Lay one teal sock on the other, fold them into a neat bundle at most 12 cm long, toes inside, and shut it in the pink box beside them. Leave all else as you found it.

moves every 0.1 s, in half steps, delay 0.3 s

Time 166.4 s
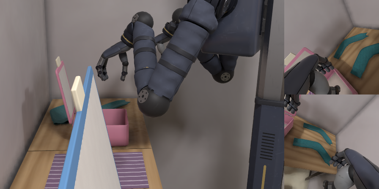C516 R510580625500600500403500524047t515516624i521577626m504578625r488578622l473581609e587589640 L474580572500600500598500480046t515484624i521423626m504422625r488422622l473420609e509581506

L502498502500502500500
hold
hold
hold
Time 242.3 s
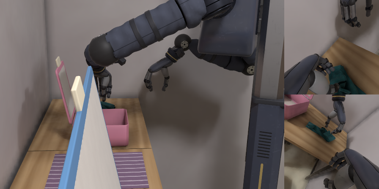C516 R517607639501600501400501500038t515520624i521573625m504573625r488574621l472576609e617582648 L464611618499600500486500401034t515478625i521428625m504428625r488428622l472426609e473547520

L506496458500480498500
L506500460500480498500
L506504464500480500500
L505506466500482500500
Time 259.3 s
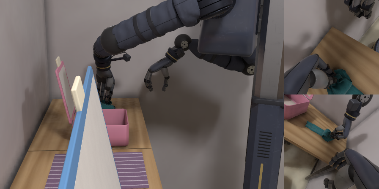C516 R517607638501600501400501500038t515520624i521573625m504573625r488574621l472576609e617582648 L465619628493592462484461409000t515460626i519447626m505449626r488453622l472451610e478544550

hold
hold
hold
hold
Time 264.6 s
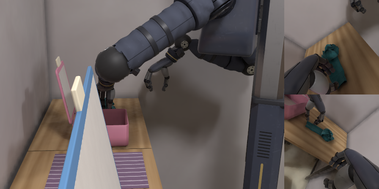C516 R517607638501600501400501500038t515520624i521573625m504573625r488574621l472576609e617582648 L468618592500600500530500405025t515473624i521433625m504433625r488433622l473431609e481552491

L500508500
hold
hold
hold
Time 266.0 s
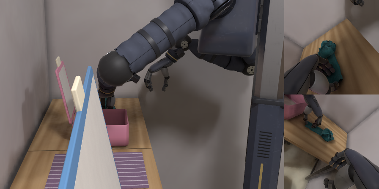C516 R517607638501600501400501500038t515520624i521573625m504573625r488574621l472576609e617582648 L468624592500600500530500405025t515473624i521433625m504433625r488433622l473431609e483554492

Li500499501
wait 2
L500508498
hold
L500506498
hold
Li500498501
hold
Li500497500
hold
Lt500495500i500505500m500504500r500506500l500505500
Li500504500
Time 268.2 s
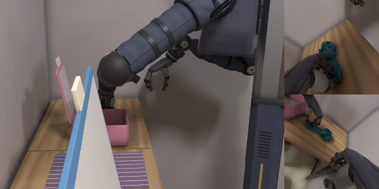C516 R517607638500600501400500500038t515520624i521573625m504573625r488574621l472576609e617582648 L468624592500600501530501405005t515463625i521443626m504443625r487446622l472442609e483554492

Lt500492499i500503499m500506500l500505500
L500508496t500497499i500502499m500506500
L500508496t500494498i500505498m500502499
L500508496t500489496i499508497m501502498
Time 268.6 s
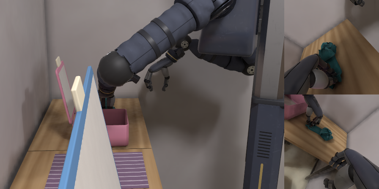C516 R517607638500600501400500500038t515520624i521573625m504573625r488574621l472576609e617582648 L468624592500600501530501405000t515461626i521447627m504447626r487452622l472448609e483554492

Lt501484495i499510497m501502498
Lt501483495i499510497m501503498
Lm500504498
hold
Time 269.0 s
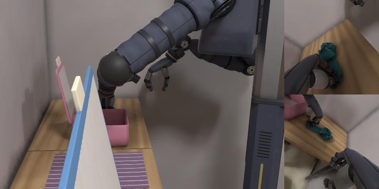C516 R517607638501600501400501500038t515520624i521573625m504573625r488574621l472576609e617582648 L468624592500600501530501405000t515461626i521447626m504448626r487453622l472451609e483554492

Lt501483494i499510496
Lt502476490i498514494m501506497
Lt503470487i498518493m501508496
Lt503470487
hold
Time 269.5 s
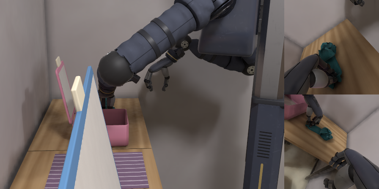C516 R517607638500600501400500500038t515520624i521573625m504573625r488574621l472576609e617582648 L468624592500600501530501405000t515460626i522447626m504448626r487453622l472451609e483554492

L500502498
L500498496498498500500
L500492498
L500486500
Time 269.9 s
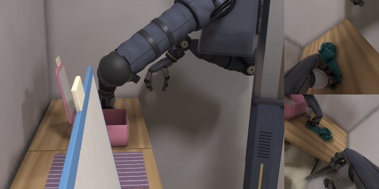C516 R517607638500600501400500500038t515520624i521573625m504573625r488574621l472576609e617582648 L468624592500600501530501405000t513459625i516447626m504448626r487453622l472451609e483554492

L500480504
L500478504498500500500
L500478504498502500500
L497478508500504500500
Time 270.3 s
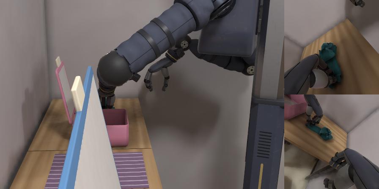C516 R517607638501600501400501500038t515520624i521573625m504573625r488574621l472576609e617582648 L468623592500600500531500405000t514459625i517447626m504448626r487453622l472451609e483554492

L497478508500504500500
L497480508500504500500
L497482508500504500500
L497484510
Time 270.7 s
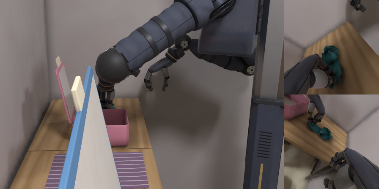C516 R517607638501600501400501500038t515520624i521573625m504573625r488574621l472576609e617582648 L468618593500600499529499404000t514459626i517447626m504448626r487453622l472451609e481552492

L495486510500502500500
L495488508500502500500
L498492504500502500500
hold
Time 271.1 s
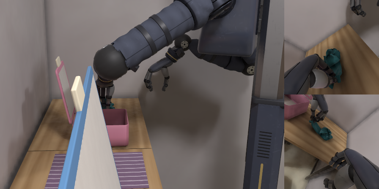C516 R517607638501600501400501500038t515520624i521573625m504573625r488574621l472576609e617582648 L467614595500600499527499404000t514459626i517447626m504448626r487453622l472451609e479550493

hold
L500496502
L497492506498502498500
L497488512498504498500
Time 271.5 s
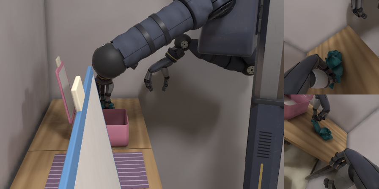C516 R517607638501600501400501500038t515520624i521573625m504573625r488574621l472576609e617582648 L467612596500600499526499403000t514459626i517447626m504448626r487453622l472451609e479549494

L495486514498504500500
L497486514496504500500
L497486514496504500500
L496486516496506500500
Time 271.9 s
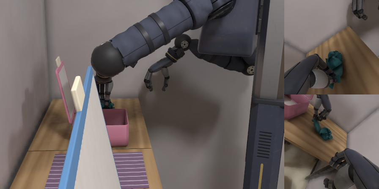C516 R517607638501600501400501500038t515520624i521573625m504573625r488574621l472576609e617582648 L466611597501600498525498403000t514459626i517447626m504448626r487453622l472451609e478549496

L494488520496506500500
L494490521494506497500
L494490523494506497500
L493492525492508499500
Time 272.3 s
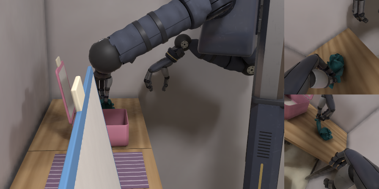C516 R517607638501600501400501500038t515520624i521573625m504573625r488574621l472576609e617582648 L465608600501600496521495402000t514459626i517447626m504448626r487453622l472451609e476547500

L493494527490508499500
L493494529488508499500e485482551
L493494531488508499500
L495498530488508499500
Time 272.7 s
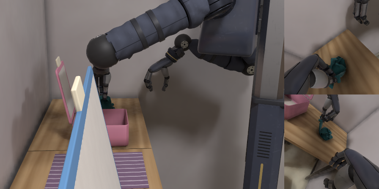C516 R517607638501600501400501500038t515520624i521573625m504573625r488574621l472576609e617582648 L464606605502600491516491402000t514459625i517447626m504448626r487453622l472451609e473545507

L497502528488508499500
L497506530488508499500
L497508530488508499500
L499512528488508501500
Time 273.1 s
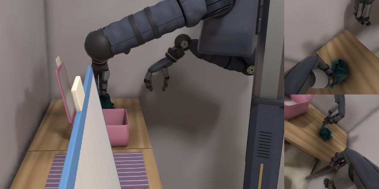C516 R517607638501600501400501500038t515520624i521573625m504573625r488574621l472576609e617582648 L463605611502598482510482402000t514459625i517447626m504448626r487453622l472451609e471542517

L500514524488508501500
L498514522490506501500
L498514520490506499500
L500514518492506499500
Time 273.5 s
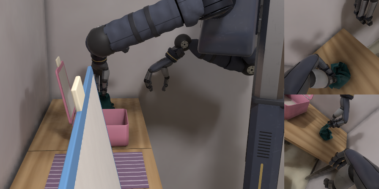C516 R517607638501600501400501500038t515520624i521573625m504573625r488574621l472576609e617582648 L462607617502596473504473404000t514459625i517447626m504448626r487453622l472451609e471541529

L500514518492506501500
L501514514492504501500t504470487
L501512512494504501500
L501510510494504499500
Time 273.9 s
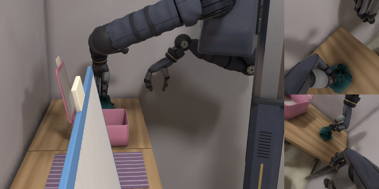C516 R517607638501600501400501500038t515520624i521573625m504573625r488574621l472576609e617582648 L462610621501594466499466406000t514459625i517447626m504448626r487453622l472451609e473541538

L501510508
L499506506498502500500
L500502502
hold
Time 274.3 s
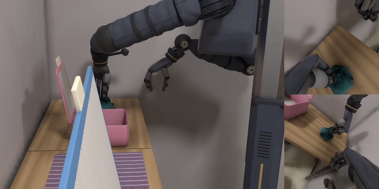C516 R517607638501600501400501500038t515520624i521573625m504573625r488574621l472576609e617582648 L462612623499592461497461408000t514459625i517447626m504448626r487453622l472451609e475542545

hold
hold
hold
L500504502
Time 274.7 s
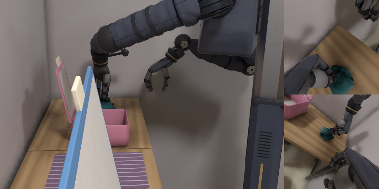C516 R517607638501600501400501500038t515520624i521573625m504573625r488574621l472576609e617582648 L462613624499591460496460409000t514459625i517447626m504448626r487453622l472451609e475542546

L500506504
L500510504
L500510504498500502500
L500510504
L500510504
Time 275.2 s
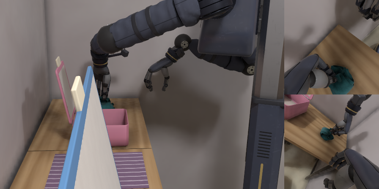C516 R517607638501600501400501500038t515520624i521573625m504573625r488574621l472576609e617582648 L462614625499592460496460409000t514459625i517447626m504448626r487453622l472451609e476542547

L502512502
L502512502
L500512500500498500500
L500512500
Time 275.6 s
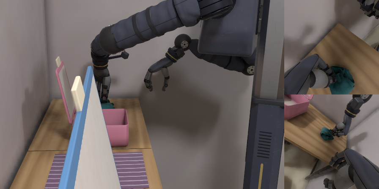C516 R517607638501600501400501500038t515520624i521573625m504573625r488574621l472576609e617582648 L462616625498591459496459409000t514459625i517447626m504448626r487453622l472451609e477543549

L500510500
L500508500
L500506500
hold
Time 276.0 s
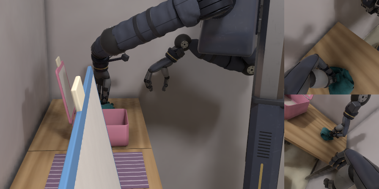C516 R517607638501600501400501500038t515520624i521573625m504573625r488574621l472576609e617582648 L462619626499591459497459409000t514459625i517447626m504448626r487453622l472451609e478544549

hold
hold
L500498500502500500500
L500494500504500500500t504477490i503514494m500504497r500497500l500497501
L498492502504502500500t502495496i503502498m500495499r500492500l499492501
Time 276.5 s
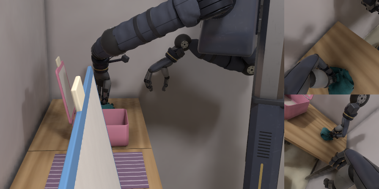C516 R517607638501600501400501500038t515520624i521573625m504573625r488574621l472576609e617582648 L462620626499591459497459409000t514459625i517447626m504448626r487453622l472451609e478545550

L498490502504502500500t501510499i502495498m500488500r500483500l500484500
L500490502504500500500t500514499i501488500m500487500r500487500l500482500
L500492502504500500500t500516500i501487499m500489500r500492499l501488499
L500494502t500508500i501491500m500496500r500495500
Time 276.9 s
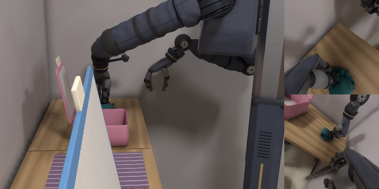C516 R517607638501600501400501500038t515520624i521573625m504573625r488574621l472576609e617582648 L462619626498592461496461408000t515459624i520445626m504446625r487448622l472446610e478545549

Lt500502500i501498499
Li500501500
hold
hold
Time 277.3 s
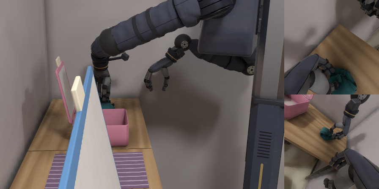C516 R517607638501600501400501500038t515520624i521573625m504573625r488574621l472576609e617582648 L462617626498593463496463407025t515474624i521433625m504434625r487436621l472432609e477544547

hold
L500490498502498498500
L500478498506496499500e488488483
L500470498508496499500
L500470498508496499500
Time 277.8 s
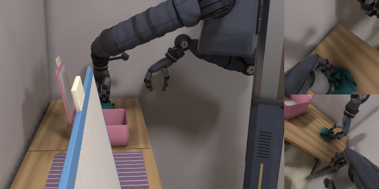C516 R517607638501600501400501500038t515520624i521573625m504573625r488574621l472576609e617582648 L462617626498593463496463407023t515473624i521435625m504434625r487434622l472431609e477544547

L500474498508494499500
L500478500508490501500
L500484498508486501500
L500486496506482501500
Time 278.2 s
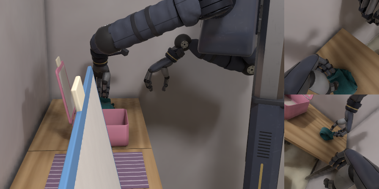C516 R517607638501600501400501500038t515520624i521573625m504573625r488574621l472576609e617582648 L462611626500595468499468405023t515473624i521435625m504434625r487434622l472431609e475542543

L499488494506480503500
L499490494506480503500
L501494494504486500500
hold
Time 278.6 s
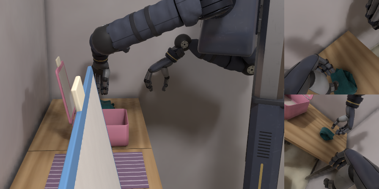C516 R517607638501600501400501500038t515520624i521573625m504573625r488574621l472576609e617582648 L462608626503596474510473404023t515473624i521435625m504434625r487434622l472431609e473542538

hold
hold
L499496494502490502500t500509500i500490500m500491500r500490500l500491500
L499492488506480503500t500518500i500482500m500485500r500482500l500483500
L500490484508476503500t500525500i500475500m500478500r500475500l500480500
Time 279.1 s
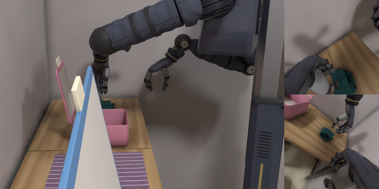C516 R517607638501600501400501500038t515520624i521573625m504573625r488574621l472576609e617582648 L462607625504597476518476405023t515473624i521435625m504434625r487434622l472431609e472542535

L502490484508474503500t500527500i500474500m500475500r500480500l500476495
L502492482508472503500t500524499i500476499m500476500r500479500l500481493
L502494482508472503500m500482500l500487494e499504470
L500494482508472503500r500491499e499502472
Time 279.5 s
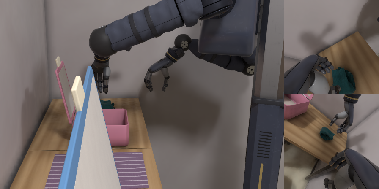C516 R517607638501600501400501500038t515520624i521573625m504573625r488574621l472576609e617582648 L462605623505598480529480407054t515488624i521418625m504420625r487417622l472415610e472542531

L500496482508472503500r500495499
L502498484508472503500t500501500
L501498486508472503500
L501498490506472505500r500499500
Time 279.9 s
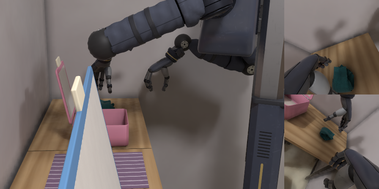C516 R517607638501600501400501500038t515520624i521573625m504573625r488574621l472576609e617582648 L462604620506599487549486414096t515511623i521394624m504395626r487397622l472397603e471543525

L501502490504470504500
L501502492502470502500
L501500494500472502500
L501500494500474504500
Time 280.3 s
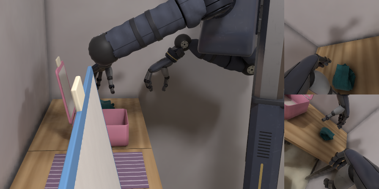C516 R517607638501600501400501500038t515520624i521573625m504573625r488574621l472576609e617582648 L462603617506600494566492425096t515512623i521394624m504394626r487394621l472396602e473547521

L503502494502474504500
L503502494502474502500
L503504494502474502500
L501504494500474502500e505506513
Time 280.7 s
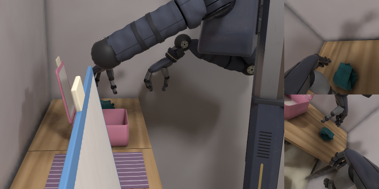C516 R517607638501600501400501500038t515520624i521573625m504573625r488574621l472576609e617582648 L462604616504600496581494441096t515512623i521394624m504394626r487393621l472396602e475550522

L501504494500476502500
L500502496500478504500
L500504496500480502500
L500504496502480502500
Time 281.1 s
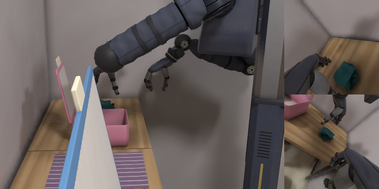C516 R517607638501600501400501500038t515520624i521573625m504573625r488574621l472576609e617582648 L463604614503600498591496458096t515512623i521394624m504394626r487393621l472396602e476553523

L500504496502482502500
L500504498502484502500
L500504498500484502500
L502504498500486502500
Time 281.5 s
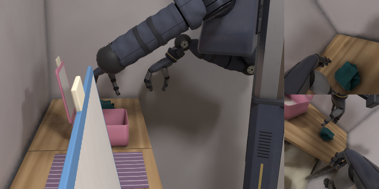C516 R517607638501600501400501500038t515520624i521573625m504573625r488574621l472576609e617582648 L462605614502600500596498473096t515512623i521394624m504394626r487393621l472396602e478555526

L502504500500488502500
hold
L500500500500498500500
hold
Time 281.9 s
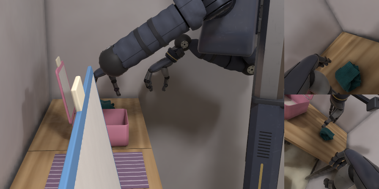C516 R517607638501600501400501500038t515520624i521573625m504573625r488574621l472576609e617582648 L463606613500600500599500484096t515512623i521394624m504394626r487393621l472396602e479557528

hold
L498504504
L497510508500498500500
L497514512500496500500
L499514514500496500500
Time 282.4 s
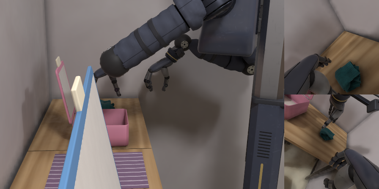C516 R517607638501600501400501500038t515520624i521573625m504573625r488574621l472576609e617582648 L463606613500600500599500487096t515512623i521394624m504394626r487393621l472396602e480557529

L497516514500496500500
L497518512500494500500
L497520512500494500500
L497522510500494500500e504502517
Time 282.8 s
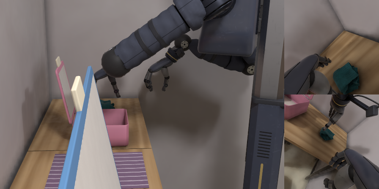C516 R517607638501600501400501500038t515520624i521573625m504573625r488574621l472576609e617582648 L462609616500600500599500489096t515512623i521394624m504394626r487393621l472396602e481558531

L497524506
L500522504
L502524502
L500522502
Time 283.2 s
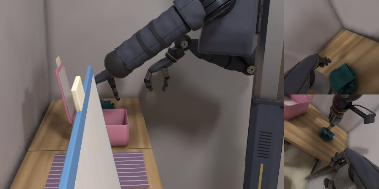C516 R517607638501600501400501500038t515520624i521573625m504573625r488574621l472576609e617582648 L461613618500600500600500494096t515512623i521394624m504394626r487393621l472396602e483559535

L500522500
L500520500
L500518500
L500514500
